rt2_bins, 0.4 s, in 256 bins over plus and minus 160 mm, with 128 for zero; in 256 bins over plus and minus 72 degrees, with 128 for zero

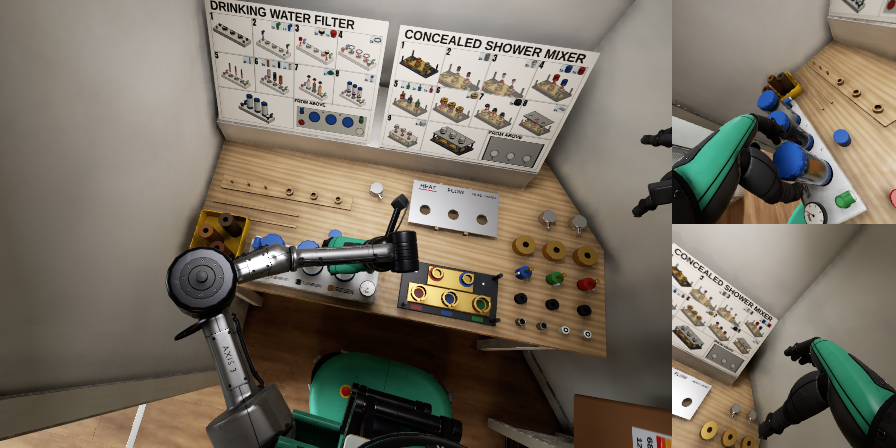R 585 -208 465, 21 0 -98, 98 0 21, 96, tips 15 -12 123, 21 106 124, 4 106 125, -13 107 122, -28 104 102. L 405 233 178, 0 0 -100, 3 -100 0, 67, tips 15 -6 124, 24 -88 126, 6 -88 126, -10 -41 66, -21 -39 60. Base. Camera 204 191 1023, 30 9 -95, 25 -97 -1

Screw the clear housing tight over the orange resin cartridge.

0 128 128 128 128 128 128 0 128 128 128 128 128 128 128 128 128 128 128 128 128 128 128 128 128 128 128 128 121 160 128 116 128 128 138 128 128 138 128 128 128 128 128 128 128 128 128 128
